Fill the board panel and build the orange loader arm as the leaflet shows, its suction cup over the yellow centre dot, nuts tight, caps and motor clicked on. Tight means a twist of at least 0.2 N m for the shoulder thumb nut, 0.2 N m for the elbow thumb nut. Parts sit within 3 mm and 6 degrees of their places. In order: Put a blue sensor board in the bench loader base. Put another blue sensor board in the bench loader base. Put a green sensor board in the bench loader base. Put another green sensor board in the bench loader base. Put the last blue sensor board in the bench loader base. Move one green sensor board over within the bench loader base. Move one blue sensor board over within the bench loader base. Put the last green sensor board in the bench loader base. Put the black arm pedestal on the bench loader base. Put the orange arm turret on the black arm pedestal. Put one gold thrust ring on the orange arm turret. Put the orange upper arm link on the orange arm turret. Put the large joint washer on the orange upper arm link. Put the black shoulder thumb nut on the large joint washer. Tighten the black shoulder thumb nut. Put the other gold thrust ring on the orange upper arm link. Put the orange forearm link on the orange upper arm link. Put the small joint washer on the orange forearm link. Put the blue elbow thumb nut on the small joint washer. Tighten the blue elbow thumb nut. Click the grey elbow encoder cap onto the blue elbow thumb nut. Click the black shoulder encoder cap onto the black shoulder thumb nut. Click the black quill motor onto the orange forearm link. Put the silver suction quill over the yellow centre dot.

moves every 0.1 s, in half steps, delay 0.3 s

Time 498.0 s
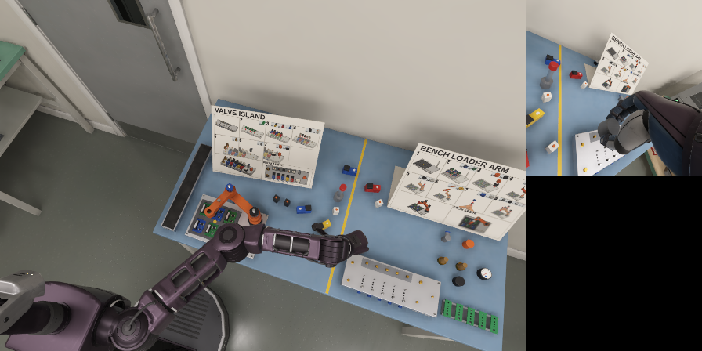C566 R562759310508600498587494548020t513521604i520554605m506553605r492536547l482535543e476741294

R498504486504470499500e541520414
R497500489502478499500e541510408
R494500494502480501500e540498411
R486502496502476501500e536488414
R474508496501460502500e529484424
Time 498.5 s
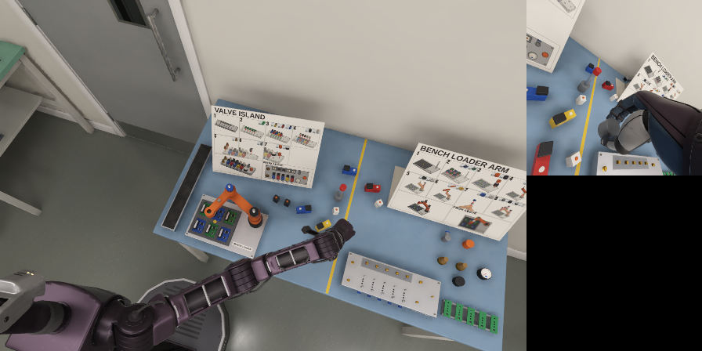C566 R557774318507600499567496574020t512521604i520554605m506553605r492536547l482535543e481752279

R451516496501438502500e520490435
R422528499502420501500e508506443
R399538499502414499500e500516439
R394544495502422499500e501512433
R396542488502436501500e502502430
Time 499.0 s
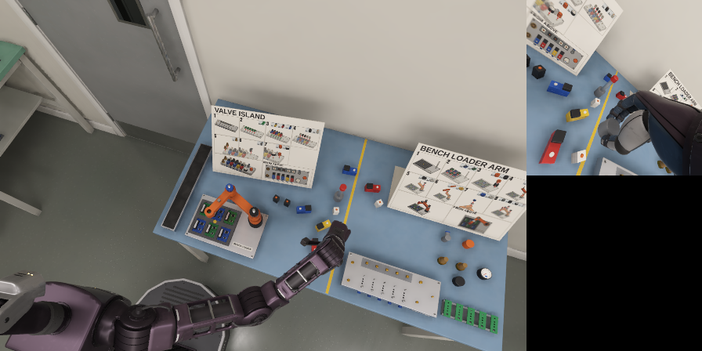C566 R550778318506600501534497594020t512521604i520554605m506553605r492536547l482535543e489752257

R402540482501448502500t504527490m499486493e501496433
R408538478501454502500e500492439
R416532478501462502500e500488446
R422528478501468502500e500484452
R430522477500474500500e500484458
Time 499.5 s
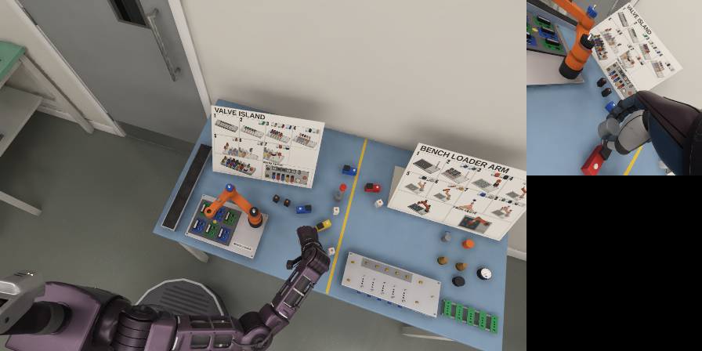C566 R527788316505600505479496598020t512521604i520554605m506553605r492536547l482535543e489754242

R441518478500478500500e500484465
R448516480500482500500e501484470
R456514480501486502500e501486475
R461510483501488502500e500488479
R469506487500490500500e500488485
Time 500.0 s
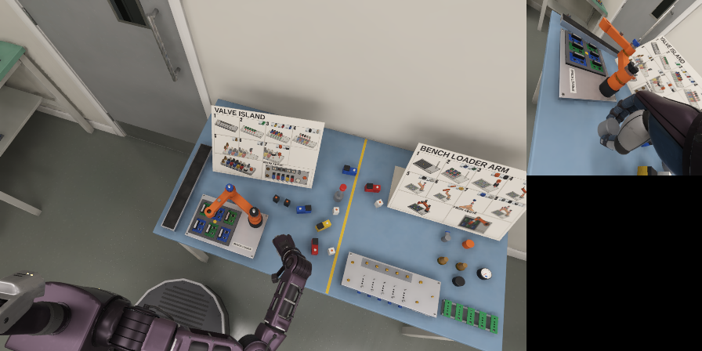C566 R507796309503600506453496588020t514521604i520554605m506552605r492536547l482535543e489749228

R476504491498492501500e501490489
R481504491498494501500e500494492
R486502494e500496494
R491500499500498500500e499498496
R496500499
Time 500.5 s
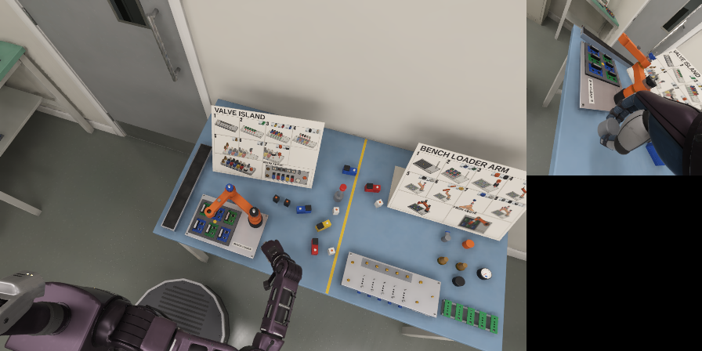C566 R499798305501600506445496583020t514521604i520554605m506552605r492536547l482535543e489746224

hold
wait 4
R499500502
Rt501527490m499487494
hold
hold
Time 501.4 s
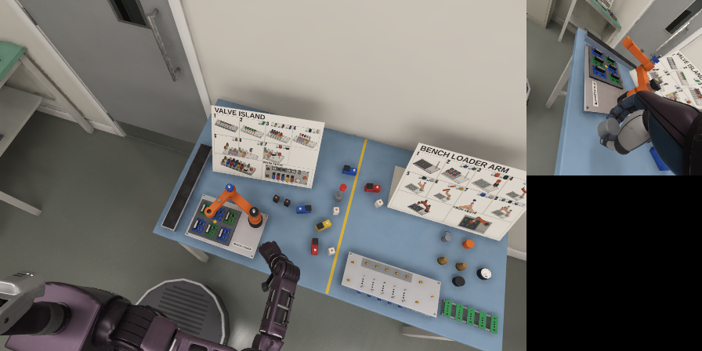C566 R498798305501600506444496583020t514521604i520554605m506552605r492536547l482535543e488746224

R498478501
R498454501
R498430501
R498414499
R498402499
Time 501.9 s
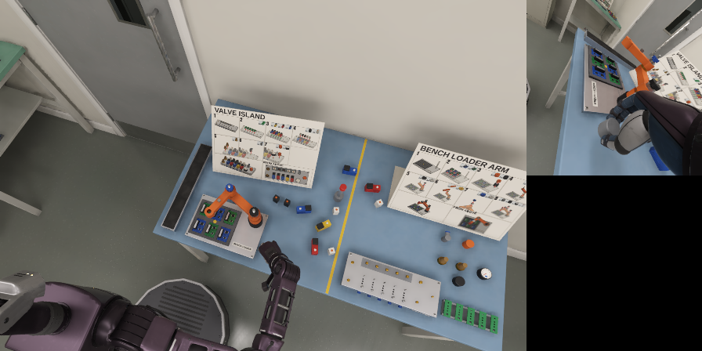C566 R498796305501600506444496583020t512521604i520554605m505553605r492536547l482535543e489744223

R498398501e508470500
R498398501e511460503
R496398501e514448504
R496400501e512452507
R496406501e510464512
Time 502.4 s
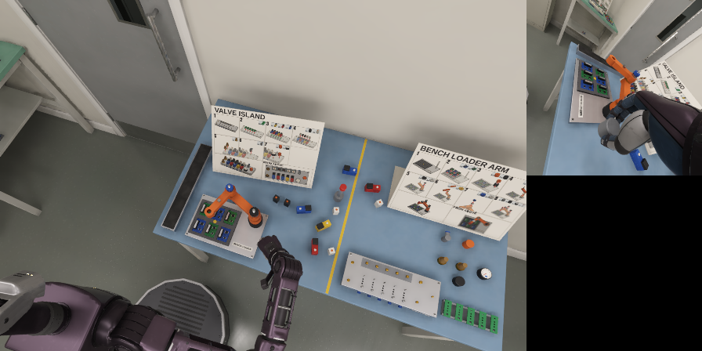C566 R498772305502600506444496583020t512521604i520554605m505553605r492536547l482535543e491736223

R498418501e508470512
R498432501e507470508
R498454501e505476509
R498468501e503480503
R499482502e501488502
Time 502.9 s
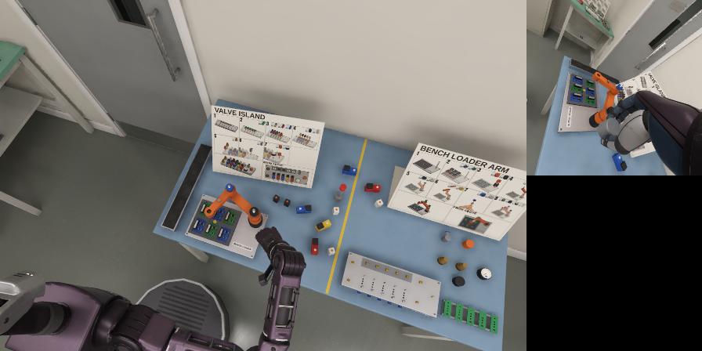C566 R498751305501600506444496583020t512521604i520554605m505553605r492536547l482535543e493728225

Rt504527490e502492499
hold
hold
hold
hold
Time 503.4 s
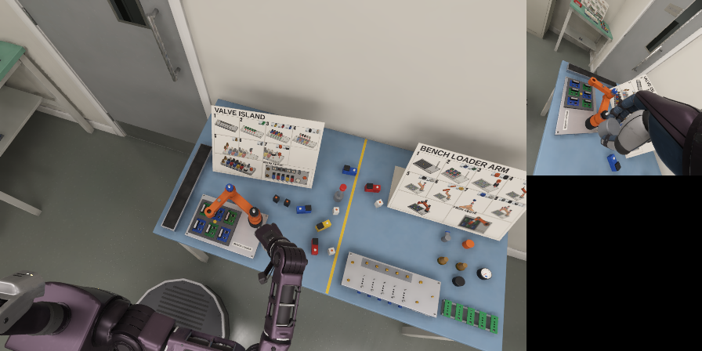C566 R498743305501600506444496583020t513521604i520554605m505553605r492536547l482535543e494723226

R496502501500502500500
R496504501
R496508501500504500500
R494510502500506500500e496516495
R490514503500508500500e497522497
R490518507500508500500e498524499
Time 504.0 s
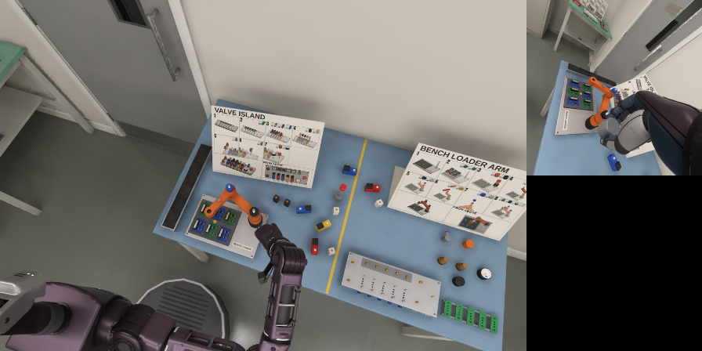C566 R498744305501600506445496583020t513521604i520554605m505552605r492536547l482535543e494724225

R485522511500508500500e497530505
R479524515500508500500e497530503
R473526521500508500500e497534511
R466530527500508500500e498534515
R459528536502506499500e500528521
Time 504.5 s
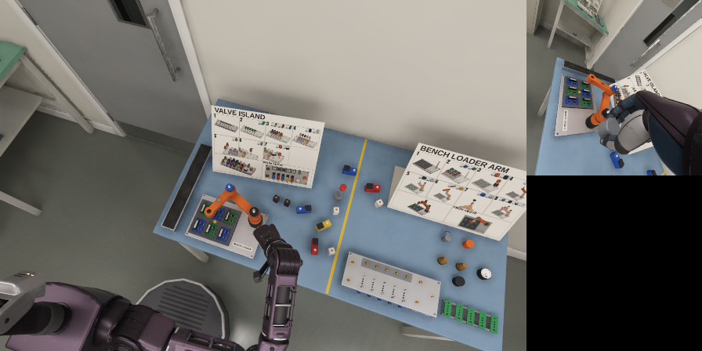C566 R495749306501600506451496587020t513521604i520554605m505552605r492536547l482535543e493730226

R451526540502504499500e502518527
R450518542t502527490i497486495e504508528
R450512540e505504530
R451510538500500500500e504508534
R451506538500498500500e502518541
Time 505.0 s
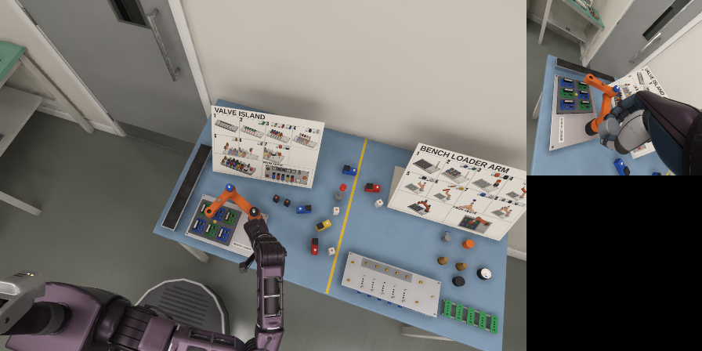C566 R486756314502600506455496589020t513521604i520554605m505552605r492536547l482535543e494735231

R447504539e500524548
R440500543501496502500e499524557
R432496546500492500500e497520566
R423492549502490499500e495512573
R415488549502490499500e494502575
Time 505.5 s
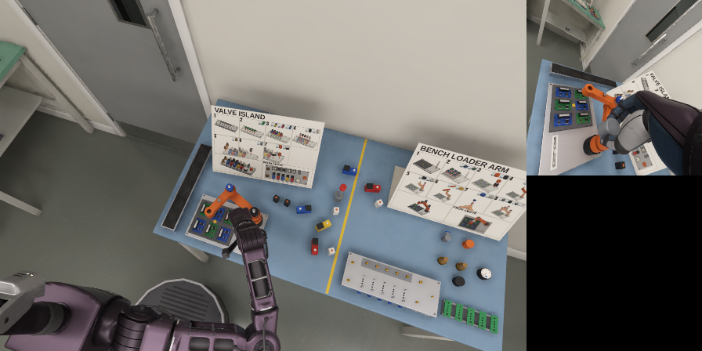C566 R474758323502600505455496589020t513521604i519554605m505552605r492536547l482535543e494738240

R411484546502490501500e492492576
R410480540501488502500e492484571
R410478534500488500500t501527490e492472569
R414478528500488500500e492462563
R423480521502488501500e492458550
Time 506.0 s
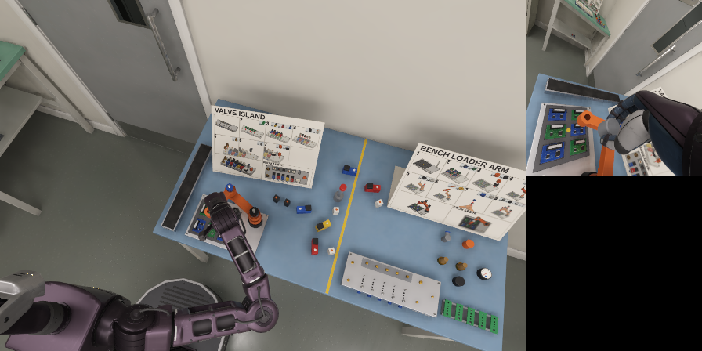C566 R455756335502600506448496585020t513521604i519554605m505552605r492536547l482535543e493740259

R429482515502490501500e491456545
R440486510501492502500e493454533
R450488507500494500500e492454530
R459490504500494500500e496456520
R467492502e495464516
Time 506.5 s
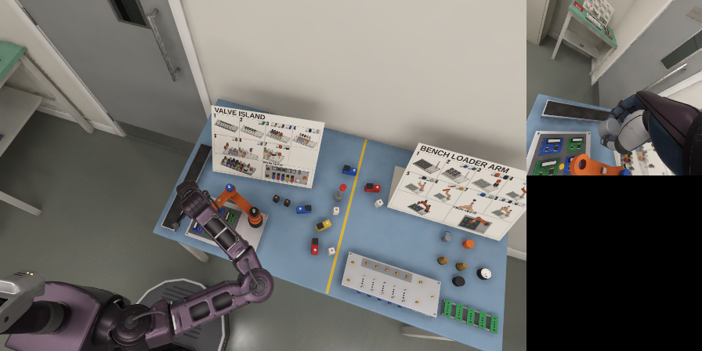C566 R434751342501600506439496579020t513521604i519554605m505553605r492536547l482535543e490731275

R477494501e497470509
R483496499501498502500e497474505
R487496500e501484502
Re501492502
R496500499
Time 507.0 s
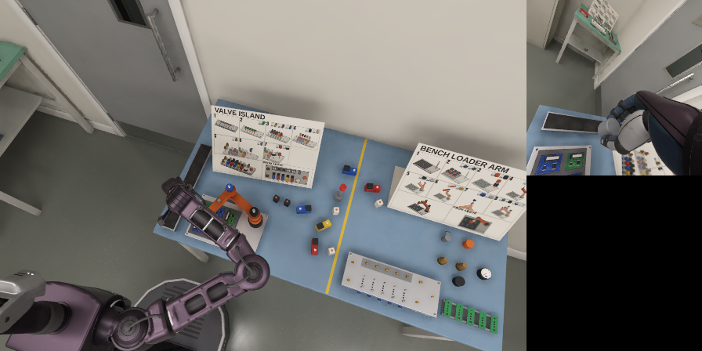C566 R425749343501600506436496577020t513521604i519554605m505553605r492536547l482535543e489721281

R496500499
hold
hold
R498498499
hold
hold
